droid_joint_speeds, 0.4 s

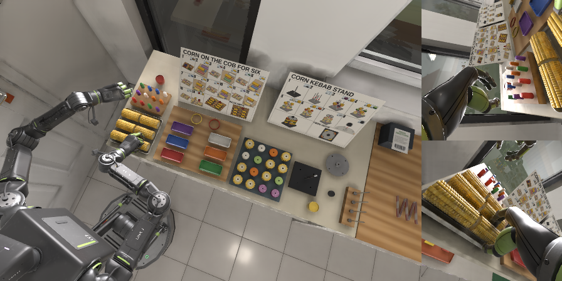R joints 65 -5 -93 87 15 -89 76, 477 132 35, 26 -15 -95, 94 26 21, 49, tips 13 15 124, 23 79 125, 6 78 125, -10 40 66, -22 39 60. L joints 49 52 -42 93 56 -41 -34, 640 301 159, 63 22 -74, -55 80 -23, 26, tips 15 -26 124, 24 -67 125, 6 -68 125, -10 -40 66, -22 -39 60. Torso joints 356. Base. Camera 454 -337 1159, 21 15 -96, 57 -82 0

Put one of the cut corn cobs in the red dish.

[0.00, -0.01, 0.00, -0.01, 0.00, 0.00, -0.01, 0.67, 0.001, 0.008, -0.001, 0.000, -0.003, 0.000, 0.000, -0.005, 0.000, 0.001, 0.000, -0.004, 0.001, 0.000, -0.003, 0.00, 0.00, 0.00, -0.01, 0.00, 0.00, 0.00, 0.73, 0.000, 0.000, 0.000, 0.000, 0.000, 0.000, 0.000, 0.000, 0.000, 0.000, 0.000, 0.000, 0.000, 0.000, 0.000, -0.001, 0.000, 0.000, 0.000]
